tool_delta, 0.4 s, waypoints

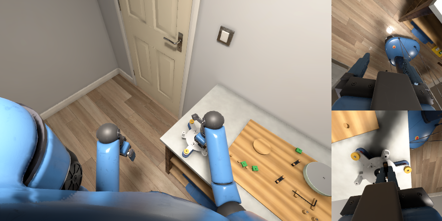R 179 737 297, 1 100 0, -73 0 -68, 11. L -201 726 240, 0 100 0, 95 0 -31, 94. Base. Camera 836, 0 83 56, 100 0 0

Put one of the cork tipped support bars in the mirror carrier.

R463509510500499494489 L500500500 B500500500
